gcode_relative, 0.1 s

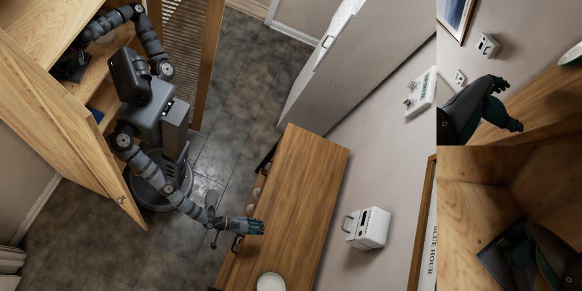R 428 -22 1154, 3 1 -100, 86 51 3, 9, tips 16 41 120, 21 63 124, 4 67 124, -12 66 122, -28 68 109. L -603 218 881, -66 -31 -68, 68 12 -72, 88, tips 15 4 125, 21 -99 126, 4 -98 125, -12 -99 122, -28 -99 105. Camera -346 549 2402, 4 -39 -92, -91 -39 13

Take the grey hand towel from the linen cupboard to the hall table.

T1 G91 G1 X-0.1 Y0.1 Z0.4 A0.0 B0.0 C0.0 S0.0
T1 M100 (thumb) 0.0 1.1 -0.1
T1 M100 (ring) 0.0 -1.0 0.0
T2 G91 G1 X0.0 Y0.0 Z0.0 A0.0 B0.0 C0.0 S87.8
